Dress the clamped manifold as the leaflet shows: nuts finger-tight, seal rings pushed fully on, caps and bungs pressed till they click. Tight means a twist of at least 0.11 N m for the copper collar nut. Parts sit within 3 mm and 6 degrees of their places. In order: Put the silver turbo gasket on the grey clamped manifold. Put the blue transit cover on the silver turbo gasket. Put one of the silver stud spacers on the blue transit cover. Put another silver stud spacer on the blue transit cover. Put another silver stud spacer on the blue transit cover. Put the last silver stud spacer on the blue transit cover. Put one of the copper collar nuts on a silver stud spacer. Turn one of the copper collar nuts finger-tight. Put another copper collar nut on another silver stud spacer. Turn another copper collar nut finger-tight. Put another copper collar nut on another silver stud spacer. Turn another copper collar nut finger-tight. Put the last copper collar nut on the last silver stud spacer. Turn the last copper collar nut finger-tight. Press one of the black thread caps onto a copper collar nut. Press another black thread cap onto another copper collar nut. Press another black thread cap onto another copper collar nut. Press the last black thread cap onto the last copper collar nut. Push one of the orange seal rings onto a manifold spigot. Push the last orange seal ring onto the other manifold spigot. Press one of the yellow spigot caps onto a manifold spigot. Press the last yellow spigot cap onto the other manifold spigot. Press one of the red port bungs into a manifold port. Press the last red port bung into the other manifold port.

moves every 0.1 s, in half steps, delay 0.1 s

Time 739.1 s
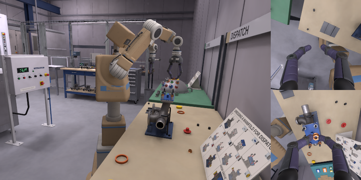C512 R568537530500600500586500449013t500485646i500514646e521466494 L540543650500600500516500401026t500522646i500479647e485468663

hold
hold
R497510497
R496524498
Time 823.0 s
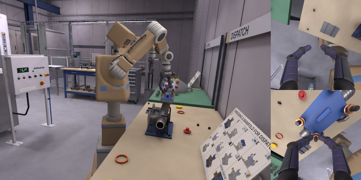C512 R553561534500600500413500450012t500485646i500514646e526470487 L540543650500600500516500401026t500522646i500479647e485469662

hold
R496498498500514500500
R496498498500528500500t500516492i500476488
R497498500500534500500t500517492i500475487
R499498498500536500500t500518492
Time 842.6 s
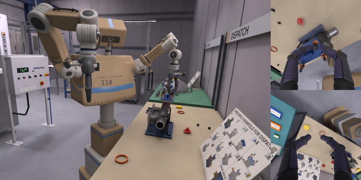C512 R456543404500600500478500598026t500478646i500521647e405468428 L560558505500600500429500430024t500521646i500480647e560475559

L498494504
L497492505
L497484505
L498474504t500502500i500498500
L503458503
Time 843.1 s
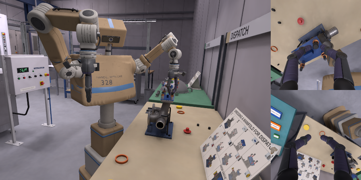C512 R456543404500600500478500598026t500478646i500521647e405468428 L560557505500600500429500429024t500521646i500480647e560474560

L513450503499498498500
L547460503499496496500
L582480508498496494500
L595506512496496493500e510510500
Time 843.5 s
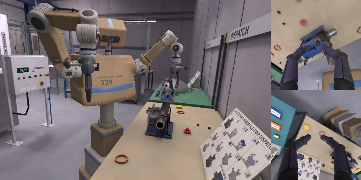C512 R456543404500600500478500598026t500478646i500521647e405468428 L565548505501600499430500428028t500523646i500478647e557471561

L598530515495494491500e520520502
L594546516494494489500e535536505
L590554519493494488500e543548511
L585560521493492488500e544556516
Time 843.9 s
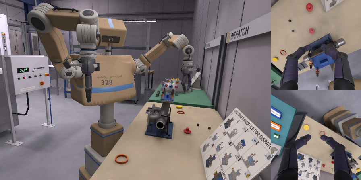C512 R456543404500600500478500598026t500478646i500521647e405468428 L586553508506600495433501426028t500523646i500478647e561475562

L583564522493492488500e545562517
L579568523491492486500e543566521
L576572526491492486500e540570527
L570574528490494488500e536574528
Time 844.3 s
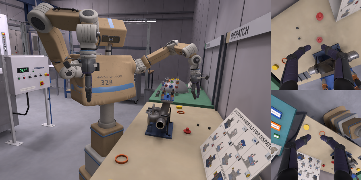C512 R457543404500600500478500598026t500478646i500521647e405468428 L605567512514599491437502422028t500523646i500478647e571488567

L565576529491494489500e530574527
L562580532491492489500e524572527
L559582534491492489500e519568526
L556584537491494489500
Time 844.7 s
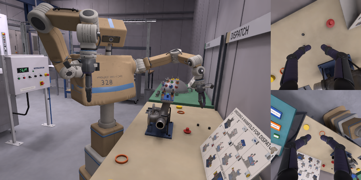C512 R457543405500600500478500598026t500478646i500521647e405468428 L620584518521597486441501419028t500523646i500478647e577503573

L550584536491494489500
L542580538492494491500
L533574537494496492500
L521558529495498494500
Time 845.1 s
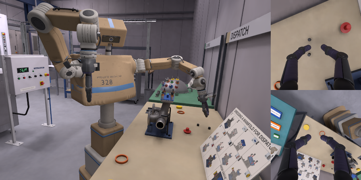C512 R457543405500600500478500598026t500478646i500521647e405468428 L631603526528594482445500416028t500523646i500478647e579515577

L512544524496498495500
L504530517
L502516512
L499506506
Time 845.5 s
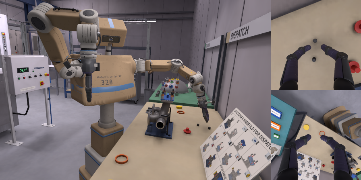C512 R457543405500600500478500598026t500478646i500521647e405468428 L635614531530593481446500416028t500523646i500478647e579521579

L497500503499500498500
hold
hold
hold
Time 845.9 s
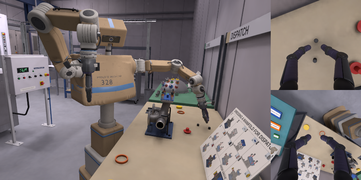C512 R457543405500600500478500598026t500478646i500521647e405468428 L636615532531593480446500416028t500523646i500478647e579522580

hold
L496494498
hold
L496494498
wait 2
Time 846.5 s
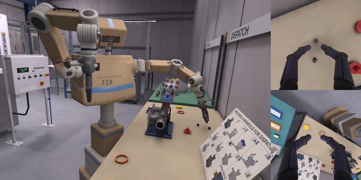C512 R457543405500600500478500598026t500478646i500521647e405468428 L635615531531593480446500416028t500523646i500478647e579522580

hold
L499504498
L503512497
L506526495
L511536491
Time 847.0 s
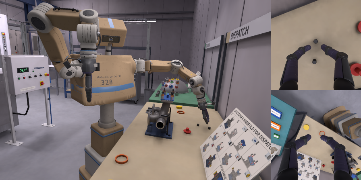C512 R457543405500600500478500598026t500478646i500521647e405468428 L636617531531593480446500416028t500523646i500478647e579523578

L512538493
L511532494t500495500i500506499
L505520496
L500510497500500497500t500495500i500506500
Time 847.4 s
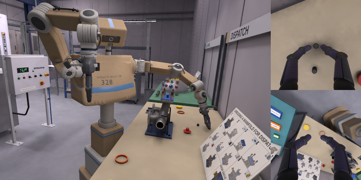C512 R457543405500600500478500598026t500478646i500521647e405468428 L639626529531593480446500416024t500520646i500480647e580529572

L499502498t500495500i500505500
Lt500495500i500505500
Lt500495500i500505500
Lt500498499i500504498
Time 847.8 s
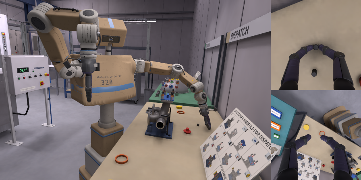C512 R457543405500600500478500598026t500478646i500521647e405468428 L640627529531593480446500416014t500515646i500485647e580530571

Lt500495498i500510496
Lt500491496i500515493
hold
L496494501t500489495i500514494
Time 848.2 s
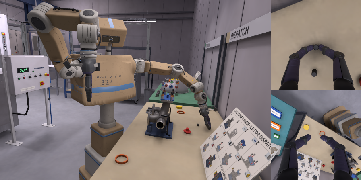C512 R457543405500600500478500598026t500478646i500521647e405468428 L640627529532593480446500416012t500515646i500487646e580530571

L494490502t500490496
L494482502
L496472501
L496458498
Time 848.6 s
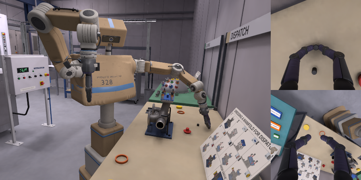C512 R457543405500600500478500598026t500478646i500521647e405468428 L639625529532593480446500416011t500514646i500487646e580529572

L492444496500502500500
L480426488501510502500
L468410480504516502500
L455404477505520503500
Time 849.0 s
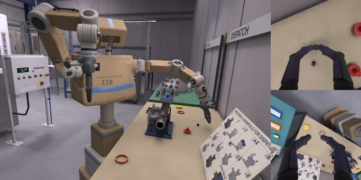C512 R457543405500600500478500598026t500478646i500521647e405468428 L637612527531593479442501418011t500514646i500487646e580522576

L447406476504524505500
L443408477504528505500
L438412478504530505500e489448506
L435416481504532505500
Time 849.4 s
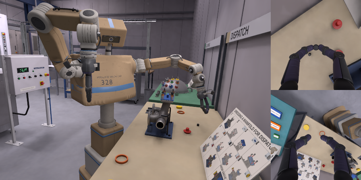C512 R457543405500600500478500598026t500478646i500521647e405468428 L626592522525594476428501430011t500514646i500487646e578511581

L432416483504532505500
L428416484503534503500
L425422487503536503500
L422422487503538503500
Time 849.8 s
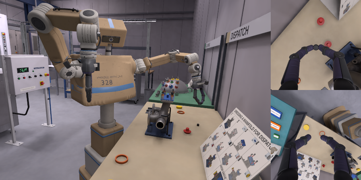C512 R457543405500600500478500598026t500478646i500521647e405468428 L611575518517595473413502450011t500514646i500487646e575502585

L421426489501536504500
L419428489501536504500
L416430492500538503500e483462504
L411432493500538503500e478456508
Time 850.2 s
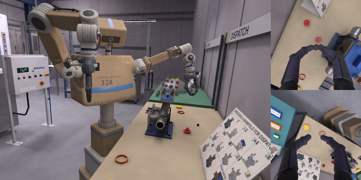C512 R457543405500600500478500598026t500478646i500521647e405468428 L595559516508595470403501475011t500514646i500487646e572496588

L410436494497534503500e479464506
L410440494497532503500e483472504
L408444495497532503500e484474503
L404450496497532503500
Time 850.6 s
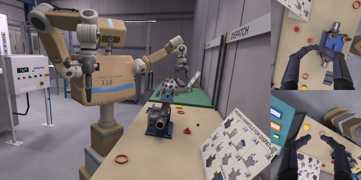C512 R457543405500600500478500598026t500478646i500521647e405468428 L576546514501594466400501500011t500514646i500487646e568488591

L401456499497528503500
L406470499497522503500
L412484500497520503500
L432504502498516504500
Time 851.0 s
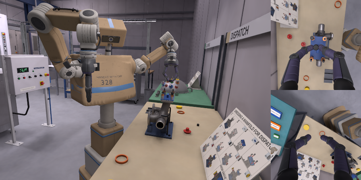C512 R456543405500600500478500598026t500478646i500521647e405468428 L556539514495593464402501518011t500514646i500487646e565484592

L453518502498512504500
L476522502
L488516502498504501500
L494508502
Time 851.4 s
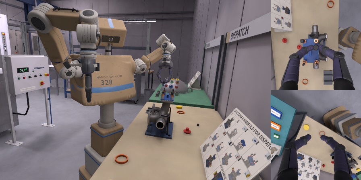C512 R457543404500600500478500598026t500478646i500521647e405468428 L548543514491593464403500525011t500514646i500487646e565485593

hold
hold
L497502497
L495510491
L495518484
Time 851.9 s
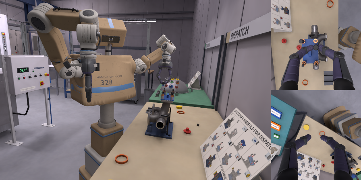C512 R457543405500600500478500598026t500478646i500521647e405468428 L547544514490593464403500526011t500514646i500487646e566486593

L493526482
L495528484500500500500
L495526488
L496524495
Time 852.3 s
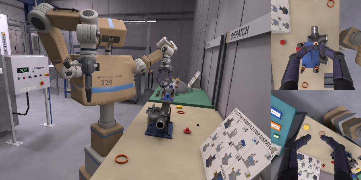C512 R457543404500600500478500598026t500478646i500521647e405468428 L547549510490593464403500526011t500514646i500487646e567486588

L496522501500500500500
L497518503503500500500
L498512501506500498500
L497506497518500493500
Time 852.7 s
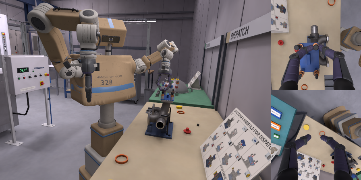C512 R457543405500600500478500598026t500478646i500521647e405468428 L546555509490593465403500526011t500514646i500487646e569488586

L496502495529500492500
L496500495535500492500
L496502495535500489500
L496504498529500492500
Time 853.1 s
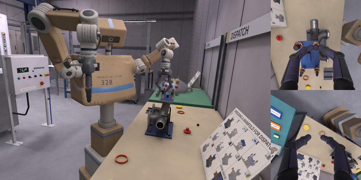C512 R457543404500600500478500598026t500478646i500521647e405468428 L546556508495598483403499526011t500514646i500487646e566481573

L496504501521498494500
L497508503512500495500
L497510503
L498510501
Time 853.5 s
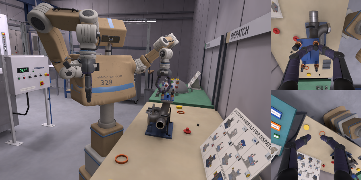C512 R456543404500600500478500598026t500478646i500521647e405468428 L546558508500600500403500525011t500514645i500487646e562476560

L500510503
L500510503i500513496
hold
L497508503
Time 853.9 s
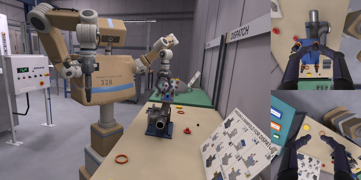C512 R456543404500600500478500598026t500478646i500521647e405468428 L546559508500600500403500526010t500513645i500487646e562477560

hold
hold
hold
L498500504
L498496507t500494498i500511497
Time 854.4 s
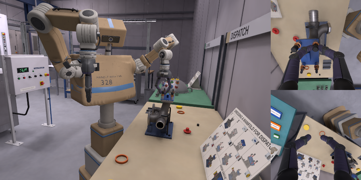C512 R456543404500600500478500598026t500478646i500521647e405468428 L546559508500600500403500526011t500513645i500486646e562477559

Lt500498499i500504499
L497500505t500501500i500499500
Lt500503500i500497500
Lt500505500i500496499
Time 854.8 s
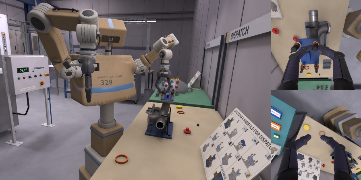C512 R456543404500600500478500598026t500478646i500521647e405468428 L546559508500600500403500526014t500514645i500484647e562477560

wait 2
Li500499500
Lt500502501
Li500499501
Lt500502501
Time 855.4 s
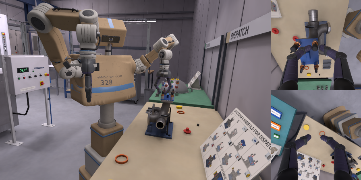C512 R456543404500600500478500598026t500478646i500521647e405468428 L546559509500600500403500526023t500520646i500480646e562477560

hold
Lt500501500
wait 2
L500498503
L501498504
hold
L498498504
hold
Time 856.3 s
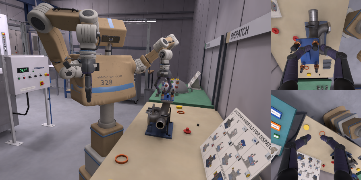C512 R456543404500600500478500598026t500478646i500521647e405468428 L546559509500600500403500526025t500521646i500480647e562477560

hold
L499496506
L499492508e495494507
L498484507e488486507
L498474504t500502500i500498500e485482507
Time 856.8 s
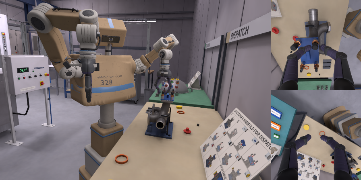C512 R456543404500600500478500598026t500478646i500521647e405468428 L546558510500600500403500526025t500521646i500480647e562476562

L503458503500496500500e482478510
L511446504500492500500e473470514
L539440507500484500500e470468517
L570444510500476500500e479480512
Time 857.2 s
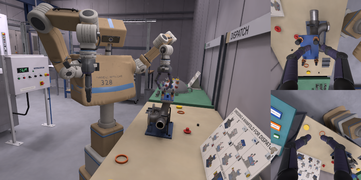C512 R456543404500600500478500598026t500478646i500521647e405468428 L547550510500600500403500523028t500523646i500478647e557471565

L592466515500470500500e487488506
L603492519502466499500e496496498
L603512522502464499500e512510493
L601526526500460497500
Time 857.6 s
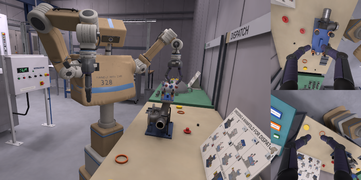C512 R456543404500600500478500598026t500478646i500521647e405468428 L566543513499600500400499502029t500523646i500478647e555468568

L595540528500458497500
L592552530500456497500
L584560530500456497500
L579566531500454497500
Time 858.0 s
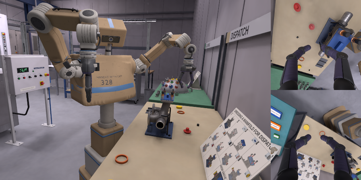C512 R457543404500600500478500598026t500478646i500521647e405468428 L587551518499600500404499471029t500523646i500478647e561474567

L576572533500452497500
L569578534500452497500
L562582535500454497500
L556584534500456497500e537572498
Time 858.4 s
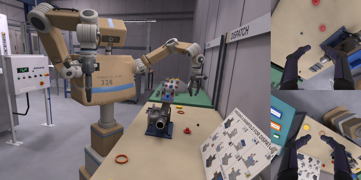C512 R457543404500600500478500598026t500478646i500521647e405468428 L604567524499600500420499440029t500523646i500478647e569485566

L551586533500458497500e534576498
L546592537502458499500e529578497
L540592537500460497500e526580497
L535594536500464497500e522582498
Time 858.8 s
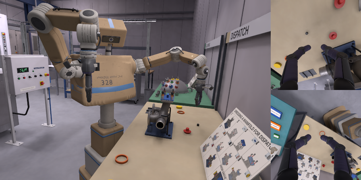C512 R457543405500600500478500598026t500478646i500521647e405468428 L616585531499600500442499418029t500523646i500478647e576500566

L526588535499470498500
L521582532499474498500
L513566525500480497500e506558495
L506552521500486497500
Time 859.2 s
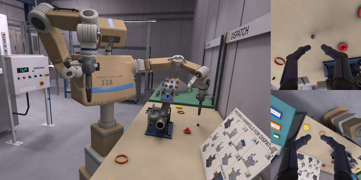C512 R457543405500600500478500598026t500478646i500521647e405468428 L623605538499600500463499407029t500523646i500478647e579515566

L501534514
L499520508499496498500
hold
hold
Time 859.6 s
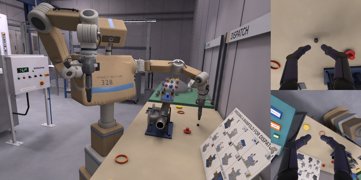C512 R457543405500600500478500598026t500478646i500521647e405468428 L624614542500600500470500405029t500523646i500478647e580522567

L496496501
hold
hold
L496504498
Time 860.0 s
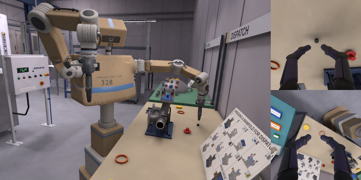C512 R457543405500600500478500598026t500478646i500521647e405468428 L624614542500600500470500405029t500523646i500478647e580522567

L496514498
L494528499
L494538499
L496538498
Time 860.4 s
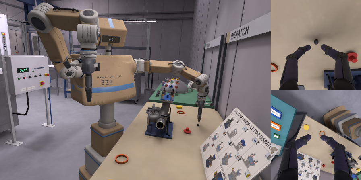C512 R457543405500600500478500598026t500478646i500521647e405468428 L624618541500600500470500405029t500523646i500478647e580524566

L496532498502500499500t500495500i500506500
L496522501
L496512501t500495500i500506500
L496504501t500495500i500506500
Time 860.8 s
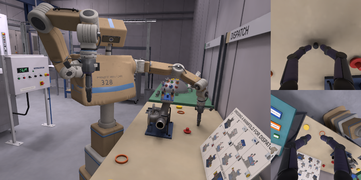C512 R457543405500600500478500598026t500478646i500521647e405468428 L624625541500600500470500405022t500519646i500481647e579530563

Lt500495500i500506500
Lt500495500i500506500
Lt500498499i500504498
Lt500495497i500510495
